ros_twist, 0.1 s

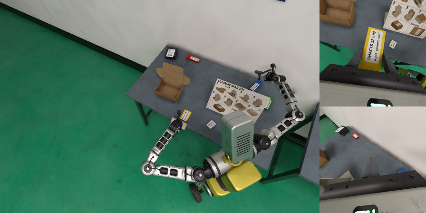R 530 -623 280, 86 -1 -50, -2 -100 -1, 0. L 430 114 275, 38 -55 -75, -82 -58 0, 56. Base. Camera -32 399 1459, 47 -13 -87, -42 -90 -9

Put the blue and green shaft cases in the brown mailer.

right_twist: {linear: {x: -0.042, y: -0.143, z: -0.097}, angular: {x: 0.00, y: -0.08, z: -0.08}}
right_gripper: {position: 0.000}
left_twist: {linear: {x: 0.000, y: 0.000, z: 0.000}, angular: {x: 0.00, y: 0.00, z: 0.00}}
left_gripper: {position: 0.044}
cmd_vel: {linear: {x: 0.000, y: 0.000}, angular: {z: 0.00}}
